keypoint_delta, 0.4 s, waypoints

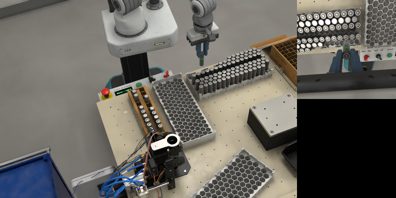R 118 979 1059, 0 100 0, -94 0 -34, 17. Camera 1144, -7 76 65, 100 9 0

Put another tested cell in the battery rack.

R591512557495500498506500502
